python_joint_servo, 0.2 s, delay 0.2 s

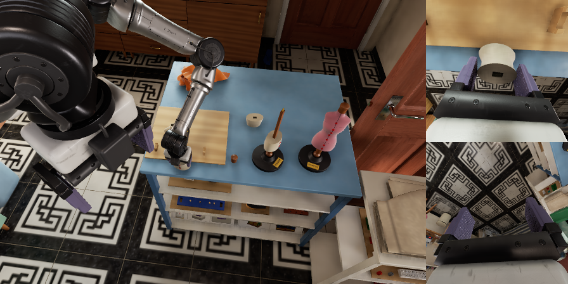R joints 113 20 -80 63 103 -115 48, 587 -136 729, 0 0 -100, 0 100 0, 94. L joints 55 37 -112 101 52 -68 15, 333 199 57, -9 15 -98, 91 41 -2, 66. Torso joints 589. Base. Camera 792 -199 1029, -34 46 -82, 80 60 1
right.servo_j([1.981, 0.347, -1.400, 1.103, 1.798, -2.013, 0.841])
right.gripper.move(0.094)
left.servo_j([0.955, 0.640, -1.948, 1.766, 0.911, -1.190, 0.255])
left.gripper.move(0.066)
torso.move(0.589)
base.move(0.000, 0.000, 0.000)

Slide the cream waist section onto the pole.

left.servo_j([0.970, 0.653, -1.943, 1.799, 0.918, -1.211, 0.261])
left.gripper.move(0.058)
